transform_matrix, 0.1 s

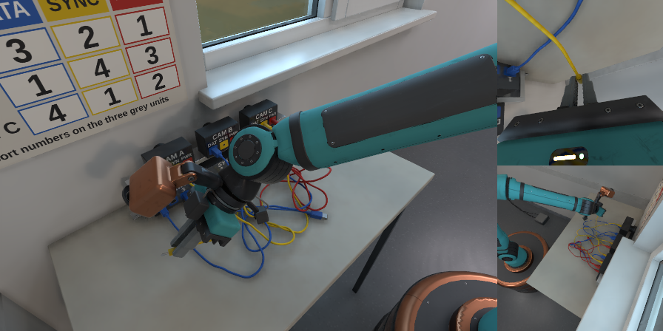R 422 683 86, -1 72 -70, -100 -1 1, 11. Camera 131 655 506, 70 -26 -66, -37 -93 -3
matrix: 0.003 -1.000 -0.012 0.422 -0.695 -0.011 0.719 0.683 -0.719 0.006 -0.695 0.086; gripper: 0.011

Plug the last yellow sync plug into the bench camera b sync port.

matrix: -0.220 -0.949 0.227 0.458 -0.655 0.315 0.687 0.648 -0.723 0.002 -0.691 0.112; gripper: 0.000
